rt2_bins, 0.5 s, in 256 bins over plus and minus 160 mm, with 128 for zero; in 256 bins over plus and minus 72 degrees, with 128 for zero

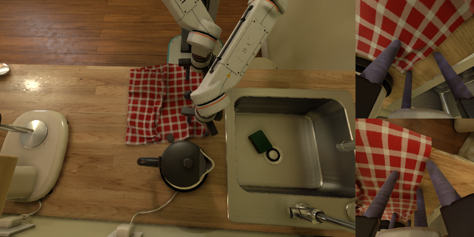R 577 -9 922, 0 -1 -100, -89 46 -1, 71. L 772 10 923, 0 0 -100, -82 58 0, 84. Camera 963 -43 1601, -29 -6 -96, -5 100 -5

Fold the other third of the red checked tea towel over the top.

0 129 113 128 128 128 128 154 127 113 127 128 128 128 159
